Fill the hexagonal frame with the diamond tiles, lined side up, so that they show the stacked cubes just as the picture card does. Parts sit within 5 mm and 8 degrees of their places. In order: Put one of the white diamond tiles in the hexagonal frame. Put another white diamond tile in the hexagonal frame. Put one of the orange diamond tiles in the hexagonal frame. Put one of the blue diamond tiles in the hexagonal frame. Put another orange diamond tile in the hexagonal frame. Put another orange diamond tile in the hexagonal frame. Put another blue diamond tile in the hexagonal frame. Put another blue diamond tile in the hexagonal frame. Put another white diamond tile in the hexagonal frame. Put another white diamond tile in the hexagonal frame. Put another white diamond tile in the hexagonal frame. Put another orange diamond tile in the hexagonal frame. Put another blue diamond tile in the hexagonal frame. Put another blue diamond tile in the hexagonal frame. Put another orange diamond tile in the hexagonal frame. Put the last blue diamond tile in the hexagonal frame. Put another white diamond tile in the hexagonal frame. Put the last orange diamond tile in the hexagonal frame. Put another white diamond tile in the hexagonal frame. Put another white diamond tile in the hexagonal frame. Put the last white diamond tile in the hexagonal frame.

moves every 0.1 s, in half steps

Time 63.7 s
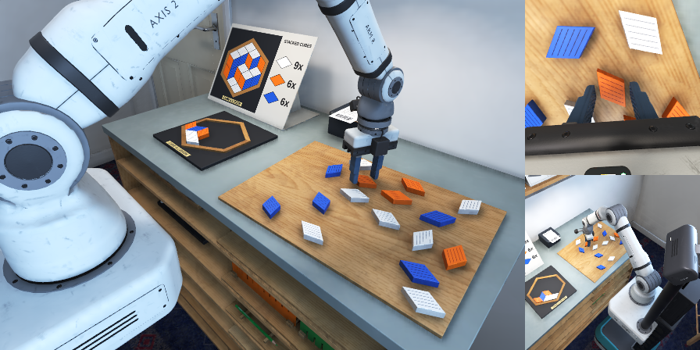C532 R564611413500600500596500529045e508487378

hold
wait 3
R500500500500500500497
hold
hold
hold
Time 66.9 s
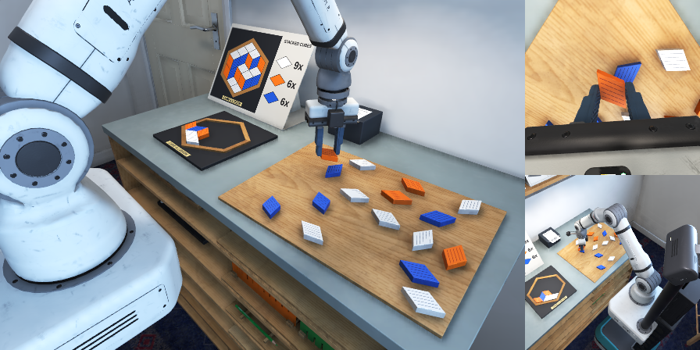C532 R543599425501600499600499508033e492474383

R408500549500530502500
R408500549500532500500
R406498549500534500500
R406498549502534502500
R408500549502534502500
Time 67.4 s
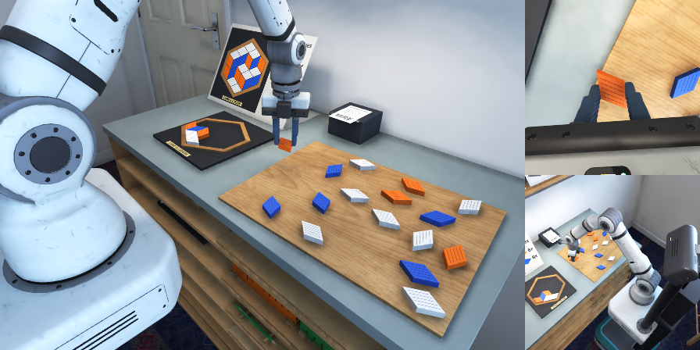C532 R516599439501600500597499475033e479471391

R410500548500534500500
R408500549500534500500
R408498549500532502500
R408498549500532502500
R408498549500532502500
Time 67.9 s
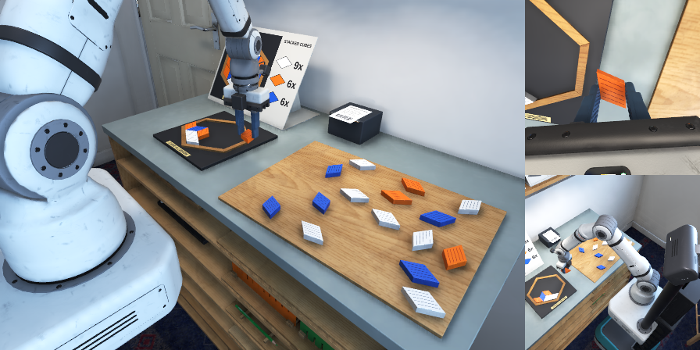C532 R491599453501600499585499447033e466471398

R410500548500530500500
R416500545500526500500
R423502541500522502500
R432504535500518502500
R441508531502514500500
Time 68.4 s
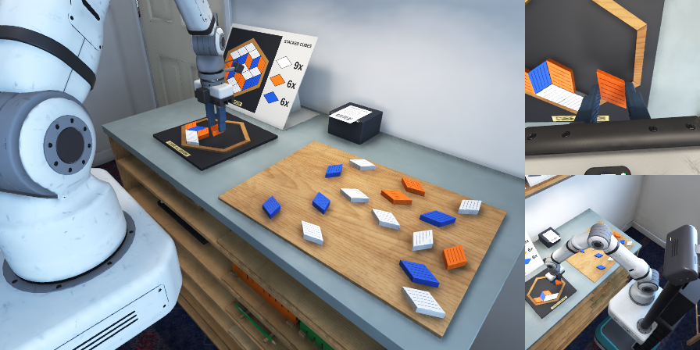C532 R471600464500600499571499430033e455473404

R450512525502512500500
R462516521500508502500
R475520516500504502500
R484522510500502500500
R493516504
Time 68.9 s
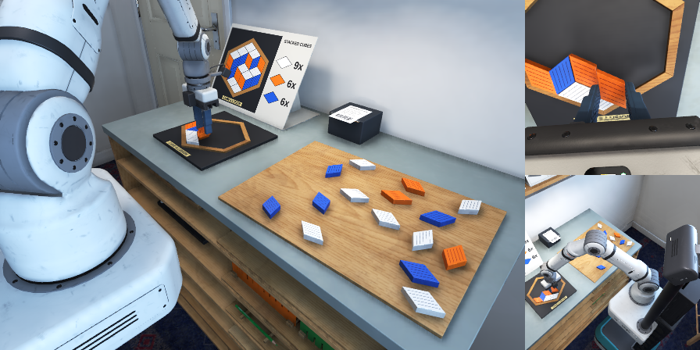C532 R460605470500600499565499424033e450477409

R498510500
hold
hold
hold
R500500502
